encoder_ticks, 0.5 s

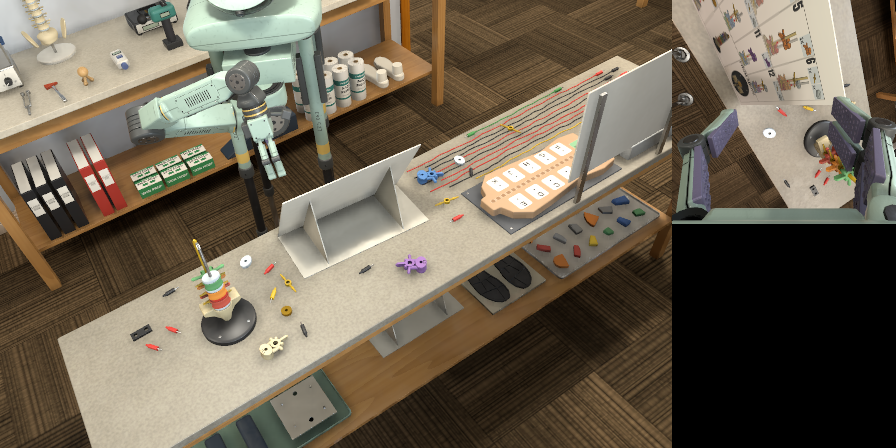R joints 70 102 -41 134 -58 99 -21, 517 41 1065, 28 17 -94, 95 10 30, 92. Torso joints 617. Base. Camera 1714 262 2039, -70 -5 -71, 4 99 -11
2842,3213,1580,3578,1387,3170,1808,92,617,0,0,2048

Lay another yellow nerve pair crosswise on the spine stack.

2789,3251,1502,3617,1374,3123,1769,92,616,0,0,2048
